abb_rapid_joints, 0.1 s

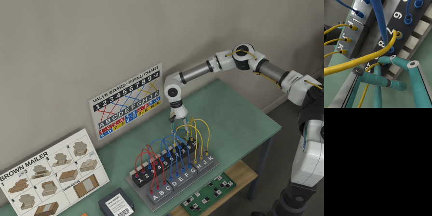R joints 91 36 -115 67 -59 78 -123, 545 -158 87, -32 22 -92, 75 -53 -39, 35, tips 0 53 155, 9 3 201, -9 4 200. Torso joints 398. Base. Camera 272 938 1565, 23 -63 -74, -95 -32 -2
MoveAbsJ [90.5,36.3,-115.2,66.7,-59.0,78.2,-122.8], vmax, fine, tool0;
g_MoveTo 35.2;
Set_thumb [0.0,53.1,154.6];
Set_index [8.7,3.0,200.6];
Set_middle [-8.8,4.2,199.5];
Set_torso [397.9];
Set_base [0.0,0.0,0.0];

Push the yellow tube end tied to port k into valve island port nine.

MoveAbsJ [89.9,36.0,-115.3,66.1,-59.1,77.9,-123.2], vmax, fine, tool0;
g_MoveTo 39.4;
Set_thumb [0.0,53.0,154.6];
Set_index [7.7,15.0,202.6];
Set_middle [-0.8,10.2,198.5];
Set_base [0.1,0.0,0.0];
